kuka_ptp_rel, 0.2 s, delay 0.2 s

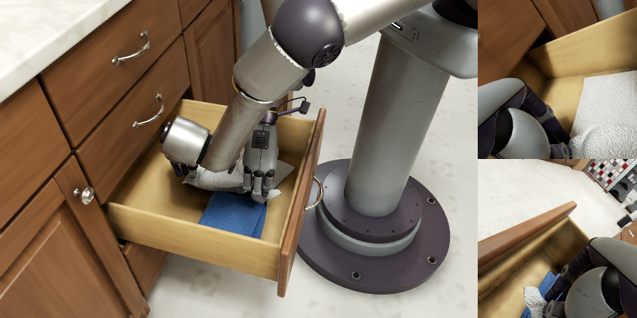R joints -29 97 93 -11 -32 -34, 407 146 461, 7 0 -100, 35 94 3, 0, tips 18 42 137, 23 58 139, 6 55 138, -12 53 134. L joints 11 98 62 -131 -28 44, 556 31 447, -3 -7 -100, -17 98 -6, 0, tips 18 -41 137, 23 -57 138, 5 -56 139, -12 -53 134. Camera 559 676 1097, -14 -70 -70, -97 23 -4

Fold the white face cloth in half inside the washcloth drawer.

R: PTP_REL {A1 1.24, A2 -5.08, A3 9.25, A4 -1.26, A5 -1.94, A6 -4.10}
L: PTP_REL {A1 -4.73, A2 -4.79, A3 11.55, A4 13.72, A5 3.47, A6 -15.74}
